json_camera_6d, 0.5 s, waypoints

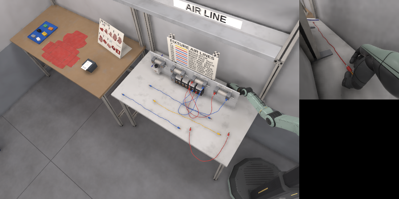R 732 -67 2148, -32 47 82, 1 -87 50, 20, tips 22 29 129, 23 84 130, 8 52 90, -13 48 80. Base. Camera 1925, -15 -49 -86
{"arm": {"position": [0.732, -0.067, 2.148], "rotation": [-0.947, -0.171, -0.273, 0.011, -0.866, 0.501], "gripper": 0.020, "thumb": [0.022, 0.029, 0.129], "index": [0.023, 0.084, 0.130], "middle": [0.008, 0.052, 0.090], "ring": [-0.013, 0.048, 0.080]}, "base": [0.000, 0.000, 0.000]}

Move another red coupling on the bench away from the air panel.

{"arm": {"position": [0.733, -0.062, 2.158], "rotation": [-0.949, -0.173, -0.262, 0.020, -0.865, 0.501], "gripper": 0.020, "thumb": [0.023, 0.029, 0.129], "index": [0.023, 0.083, 0.130], "middle": [0.008, 0.052, 0.089], "ring": [-0.013, 0.048, 0.079]}, "base": [0.000, 0.000, 0.001]}
